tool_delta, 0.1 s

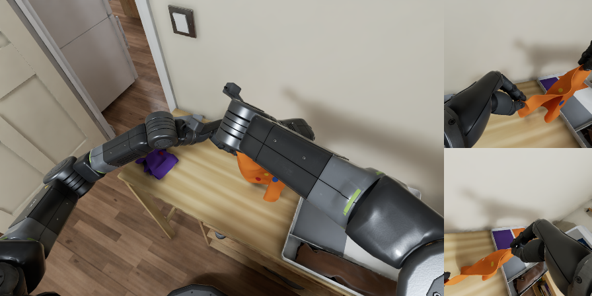R 130 471 331, 11 98 14, 93 -15 34, 0, tips 16 41 125, 25 51 126, 7 46 125, -10 43 56, -22 41 51. L 10 564 401, 60 75 -28, -46 4 -89, 0, tips 15 -39 125, 25 -48 125, 7 -49 126, -10 -43 56, -22 -42 51. Base. Camera 1613, -4 81 58, 100 5 0

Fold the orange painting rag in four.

R497495504502506486500t500513495i498493498m499495498r500500500l501499501 L498503484501490501500t501484495i497506498m499506497r500500500l501500500 B500500500
